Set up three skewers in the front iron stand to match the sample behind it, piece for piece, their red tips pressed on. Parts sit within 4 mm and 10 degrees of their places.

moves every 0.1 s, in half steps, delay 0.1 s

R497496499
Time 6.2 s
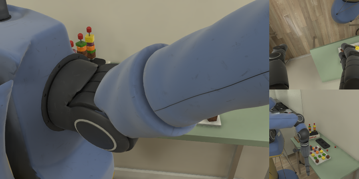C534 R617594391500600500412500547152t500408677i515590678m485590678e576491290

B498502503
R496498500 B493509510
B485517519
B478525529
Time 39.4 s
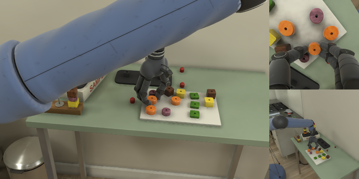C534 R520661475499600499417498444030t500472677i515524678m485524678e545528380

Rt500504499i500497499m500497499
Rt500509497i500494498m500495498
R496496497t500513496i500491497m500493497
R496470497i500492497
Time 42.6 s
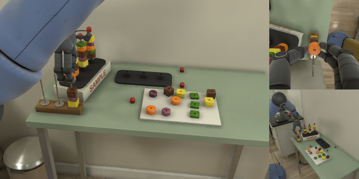C534 R446634464500600497489497401026t500474676i515523678m485522678e516493400

R497538499
R499516498
R498502496
hold
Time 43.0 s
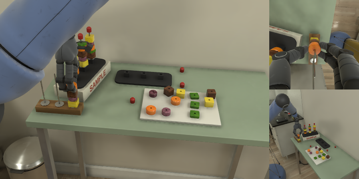C534 R446639464500600497489497401026t500474676i515523678m485522678e516495404

hold
R497498499t500508498i500493498m500494498
Rt500503499i500498499m500498499
Rt500499500i500501500m500501500
Rt500498500i500502500m500502500
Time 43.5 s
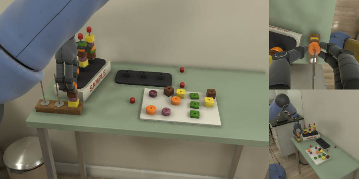C534 R446639464499600497489497401028t500473676i515524678m485523678e516495404

Rt500497500i500503500m500503500
Rt500496500i500504500m500504500
Rt500495500i500506500m500508500
Rt500498500m500506500
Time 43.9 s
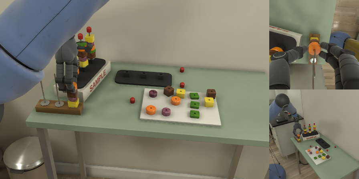C534 R446640464499600498489497401037t500468676i515528678m485527678e516495404

hold
Ri500501500
R499494498
R512480497500502500500
R533468495500508500500
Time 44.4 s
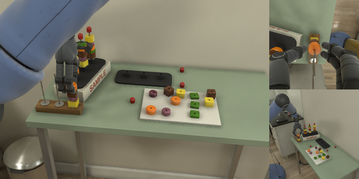C534 R446639464499600497489497401041t500468676i515531678m485531678e517495401

R572474492500520500500e553526435
R606488489500532500500e571548422
R623498488499542498500e571556417
R625500489499548498500
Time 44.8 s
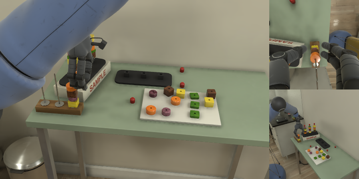C534 R465635462498600498471497404041t500468676i515531678m485531678e531504384

R623498488498552496500
R620496487500554496500
R621496489500556496500
R623498488498558496500e513510443
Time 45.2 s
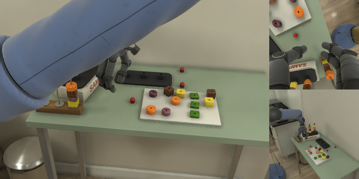C534 R492635460497600499436497423041t500468676i515531678m485531678e542517366

R625498489498560496500e500490449
R625496489497560495500
R625500487498558496500e497492466
R625504487500556496500e490482474
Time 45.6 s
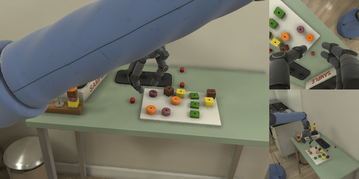C534 R520635458496600499409496459041t500468676i515531678m485531678e543516355

R623508488500554496500e502504481
R620522487500552496500e515528489
R610546489500546496500e522542496
R591566490500540496500
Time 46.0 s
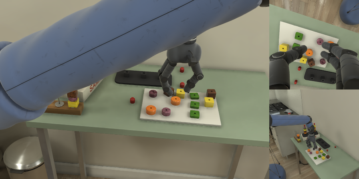C534 R547640456497600500400497498041t500468676i515531678m485531678e545520351

R556566493499530498500
R522556496501518497500
R504530498500508496500
R496508497
